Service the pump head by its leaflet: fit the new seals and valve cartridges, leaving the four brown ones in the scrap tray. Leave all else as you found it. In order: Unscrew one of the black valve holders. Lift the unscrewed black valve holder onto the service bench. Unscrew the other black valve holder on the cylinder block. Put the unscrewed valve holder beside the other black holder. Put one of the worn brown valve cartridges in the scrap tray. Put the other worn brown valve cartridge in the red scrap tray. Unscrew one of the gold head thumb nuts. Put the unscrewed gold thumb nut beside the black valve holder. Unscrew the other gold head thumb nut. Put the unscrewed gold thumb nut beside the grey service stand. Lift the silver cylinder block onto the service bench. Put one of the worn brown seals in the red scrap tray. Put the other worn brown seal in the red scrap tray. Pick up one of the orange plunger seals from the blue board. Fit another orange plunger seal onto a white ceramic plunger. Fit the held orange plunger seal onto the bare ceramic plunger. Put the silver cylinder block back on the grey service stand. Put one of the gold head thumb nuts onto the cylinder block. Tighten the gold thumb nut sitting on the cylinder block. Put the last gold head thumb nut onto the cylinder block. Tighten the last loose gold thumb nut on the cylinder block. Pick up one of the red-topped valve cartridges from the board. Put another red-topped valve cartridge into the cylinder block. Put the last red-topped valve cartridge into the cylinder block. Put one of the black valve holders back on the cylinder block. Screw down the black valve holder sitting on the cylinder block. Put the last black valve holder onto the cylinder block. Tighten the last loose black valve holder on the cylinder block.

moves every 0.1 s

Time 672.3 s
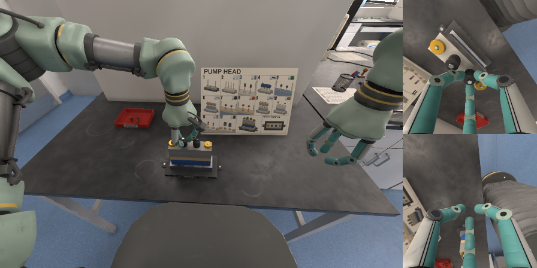C545 R576574305500600500432500427021t500482647i516510646m484509647e634535271 L485589330501600500470500405019t500517646i515491646m485492646e417517314 E503545

L499498499500495500500t500501500i499500500m501500500
L499496499500485500500t500501500i501499500m499499500
L500494499500473500500t500502500i502498500m497499500
L500493499500455500500t500503499i503498499m497498499
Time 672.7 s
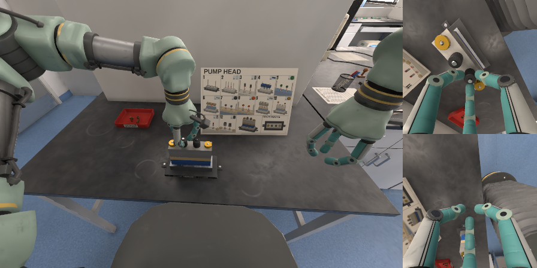C545 R576574305500600500432500427021t500482647i516510646m484509647e634535271 L485588330501600500489500401023t500520647i517489647m483491646e417517314 E503545

L499493499500440500500t500503500m497498500
L499495499500430500500t500503500i503499500
L498497499500425500500
L498498499500423500500m499499500
